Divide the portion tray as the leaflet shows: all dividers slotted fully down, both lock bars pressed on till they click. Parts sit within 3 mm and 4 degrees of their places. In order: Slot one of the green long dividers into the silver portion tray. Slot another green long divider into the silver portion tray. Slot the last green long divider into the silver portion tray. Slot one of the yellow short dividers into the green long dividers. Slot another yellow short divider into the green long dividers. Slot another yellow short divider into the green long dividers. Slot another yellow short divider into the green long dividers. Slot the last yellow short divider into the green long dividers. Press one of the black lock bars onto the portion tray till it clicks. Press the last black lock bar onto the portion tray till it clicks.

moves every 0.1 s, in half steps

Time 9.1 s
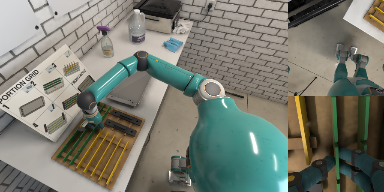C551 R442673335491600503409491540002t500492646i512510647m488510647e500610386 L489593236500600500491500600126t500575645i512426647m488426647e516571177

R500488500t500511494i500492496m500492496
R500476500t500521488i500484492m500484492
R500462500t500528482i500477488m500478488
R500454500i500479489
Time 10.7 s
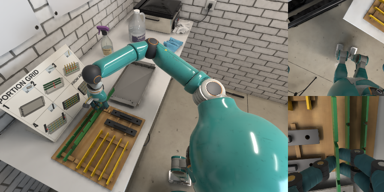C551 R450654354491600503408490539000t500494644i512509646m488509646e510601398 L489593236500600500491500600126t500575645i512426647m488426647e516571176

R542484613497498501500
R544486614499498502500
R545488617499498502500
R543488616
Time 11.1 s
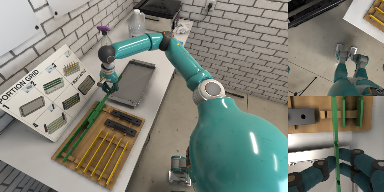C551 R459652380489599501408489537000t500494644i512509646m488509646e529601413 L489593236500600500491500600126t500575645i512426647m488426647e516571176

R542486618498498499500
R540488617498496499500
R543494616499498502500t500525484
R544504614499498502500
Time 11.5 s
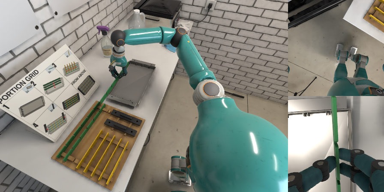C551 R468650405488599500407489536000t500494644i512509646m488509646e546600420 L489593236500600500491500600126t500575645i512426647m488426647e516571176

R545512612
R543518604499498502500
R538526585
R531532565
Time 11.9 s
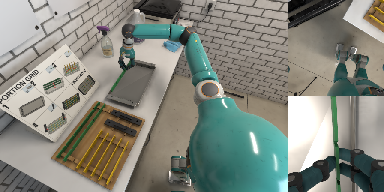C551 R477655426487599498407489535000t500494644i512509646m488509646e558600423 L489593236500600500491500600126t500575645i512426647m488426647e516571176

R518534541500498500500
R509532519
R503520506
hold
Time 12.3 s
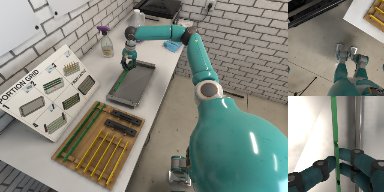C551 R479660430488599498406489534000t500494644i512509646m488509646e560600423 L489593236500600500491500600126t500575645i512426647m488426647e516571176

R500500500
hold
R500502500
R498510499
R498518499499502502500
R498522499
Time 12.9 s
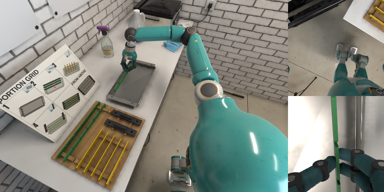C551 R478662430487599498407489534000t500494644i512509646m488509646e560600423 L489593236500600500491500600126t500575645i512426647m488426647e516571176

R498520499
R497512498
hold
hold
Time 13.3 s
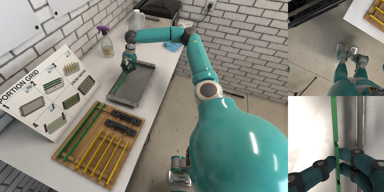C551 R478665430487599498407488535000t500494644i512509646m488509646e560601423 L489593236500600500491500600126t500575645i512426647m488426647e516571176

hold
R500502500
R500504500
R500508500
R500510500
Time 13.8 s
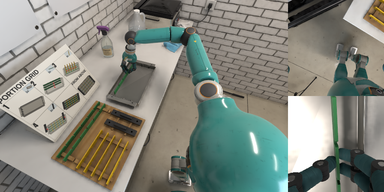C551 R478666430487599498407488535000t500494644i512509646m488509646e560601423 L489593236500600500491500600126t500575645i512426647m488426647e516571176

R500512500t500525485i500477487m500478488
R500512500
R500510500
R501510503
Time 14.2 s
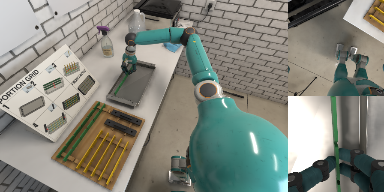C551 R478669430487599498407488535000t500494644i512508646m488508646e560601424 L489593236500600500491500600126t500575645i512426647m488426647e516571176

R501510505
R503508506
R502508504
R502510504
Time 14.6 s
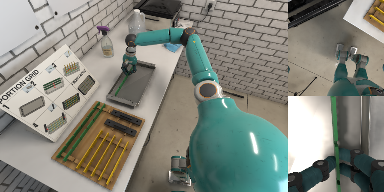C551 R478671431487599498407488534000t500494644i512508646m488508646e560601424 L489593236500600500491500600126t500575645i512426647m488426647e516571176

R501512503503500499500
R502514501
R502514501503502499500
R501512503
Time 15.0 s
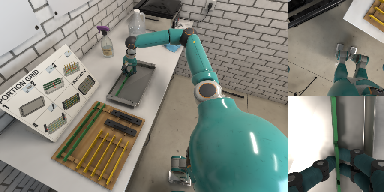C551 R478673430487599500407488535000t500494644i512508646m488508646e559602424 L489593236500600500491500600126t500575645i512426647m488426647e516571176

R500510500503500499500
R500510500
R500512500501500498500
R499510502
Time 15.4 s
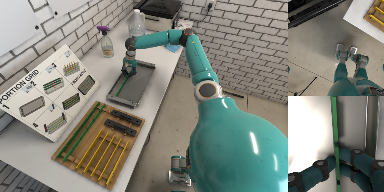C551 R478675430488599501407488534000t500494644i512508646m488508646e558602424 L489593236500600500491500600126t500575645i512426647m488426647e516571176

R502510501
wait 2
Rt500515492i500486493m500486494
R500508500t500503499i500497499m500497499
R500506500t500499500i500501500m500501500
R500500500t500498500i500502500m500502500
R499484497t500497500i500503500m500503500
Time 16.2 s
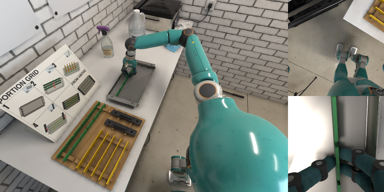C551 R478675430488599501407488534002t500492645i512511646m488511646e558602424 L489593236500600500491500600126t500575645i512426647m488426647e516571176

R494462490t500492500i500506500m500506500
R485444470t500490500i500507500m500508500
R475436448i500505500m500505500
R461440421501502498500
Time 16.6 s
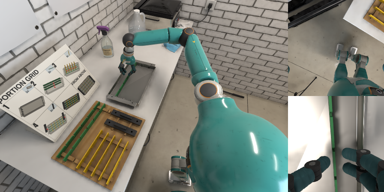C551 R475664424488599501407488534018t500482645i512517646m488517646e557601423 L489593236500600500491500600126t500575645i512426647m488426647e516571176

R448448400t500499501
R443462388501502498500
R442472385e418508477
R443480383500502500500e413506470
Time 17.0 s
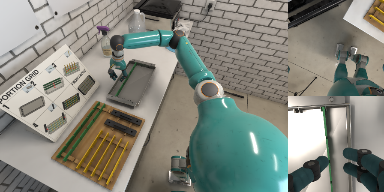C551 R464655401489599502407489536019t500481646i512518646m488518646e542603420 L489593236500600500491500600126t500575645i512426647m488426647e516571176

R443484383500504500500e411504462
R440488381e404504450
R439490383499502497500e407500441
R441494384
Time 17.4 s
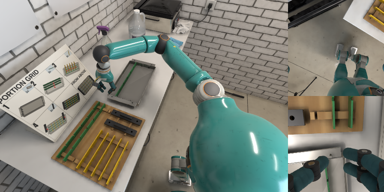C551 R451652375490599502408490538019t500481646i512518646m488518646e522604409 L489593236500600500491500600126t500575645i512426647m488426647e516571177

R442496385500502500500
R445500389
R447508392500502500500
R456518409
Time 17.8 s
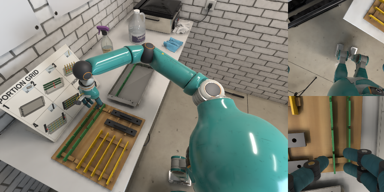C551 R439652350491600503408491539019t500481646i512518646m488518646e504605392 L489593236500600500491500600126t500575645i512426647m488426647e516571177

R465524429502502501500
R478530455
R488532477
R496522491e498504496
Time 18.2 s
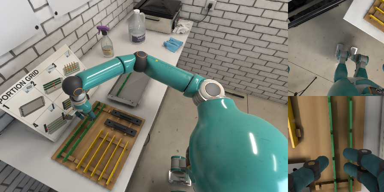C551 R434659339491600504409490540019t500481646i512518646m488518646e498609382 L489593236500600500491500600126t500575645i512426647m488426647e516571177

hold
R500500500
hold
hold
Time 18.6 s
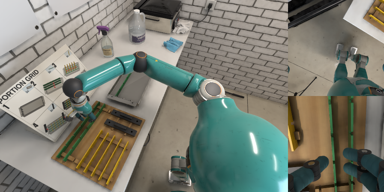C551 R434660338491600503409490540019t500481646i512518646m488518646e498608382 L489593236500600500491500600126t500575645i512426647m488426647e516571177

R500510500498500499500
R500524500
R500538500
R502546501
